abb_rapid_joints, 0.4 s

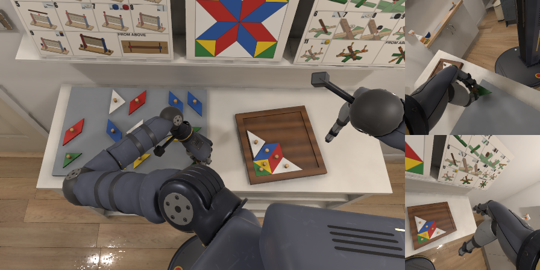R joints 116 6 -84 104 -99 98 -83, 432 86 465, 0 0 -100, 100 0 0, 96, tips 15 -12 123, 21 106 124, 4 106 125, -13 107 122, -28 104 102. L joints -42 48 24 116 88 -74 -82, 248 358 73, 0 0 -100, -18 98 0, 7, tips 15 -35 125, 24 -57 126, 7 -56 126, -10 -41 63, -21 -40 57. Torso joints 833. Base. Camera -24 141 1057, 33 25 -91, 65 -76 3
T_ROB_R: MoveAbsJ [116.1,5.5,-83.6,103.9,-99.4,97.7,-82.9], vmax, fine, tool0;
T_ROB_R: g_MoveTo 96.0;
T_ROB_R: Set_thumb [14.9,-12.0,123.1];
T_ROB_R: Set_index [21.1,105.6,124.2];
T_ROB_R: Set_middle [3.9,106.2,125.3];
T_ROB_R: Set_ring [-12.6,106.7,121.6];
T_ROB_R: Set_little [-28.2,104.3,102.2];
T_ROB_L: MoveAbsJ [-42.4,48.1,23.6,116.3,88.4,-74.4,-82.4], vmax, fine, tool0;
T_ROB_L: g_MoveTo 6.5;
T_ROB_L: Set_thumb [15.0,-34.9,124.7];
T_ROB_L: Set_index [24.1,-56.9,125.9];
T_ROB_L: Set_middle [6.7,-56.0,125.8];
T_ROB_L: Set_ring [-10.3,-40.9,62.9];
T_ROB_L: Set_little [-21.2,-40.0,56.8];
Set_torso [833.2];
Set_base [0.0,0.0,0.0];

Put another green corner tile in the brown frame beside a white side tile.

T_ROB_L: MoveAbsJ [-24.1,49.4,4.7,118.5,79.7,-71.2,-65.8], vmax, fine, tool0;
T_ROB_L: g_MoveTo 0.0;
T_ROB_L: Set_thumb [15.2,-37.8,123.8];
T_ROB_L: Set_index [23.4,-56.0,125.0];
T_ROB_L: Set_middle [6.6,-54.3,125.0];
T_ROB_L: Set_ring [-10.4,-41.0,63.1];
T_ROB_L: Set_little [-20.7,-40.1,56.7];
Set_base [0.0,0.1,0.0];
